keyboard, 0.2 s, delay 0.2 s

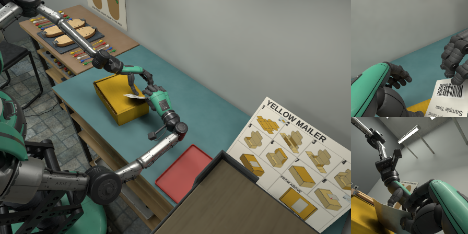R -55 683 675, -50 47 73, -26 -88 39, 17, tips 15 30 124, 21 62 125, 4 62 125, -12 63 122, -28 65 109. L -75 724 762, 41 87 -26, -79 20 -57, 62, tips 16 -10 125, 21 -86 126, 4 -87 125, -12 -87 122, -27 -89 109. Base. Camera 826, 7 76 64, 100 -10 0

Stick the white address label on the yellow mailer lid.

L> a6 s6 z4 thumb 0 1 -1
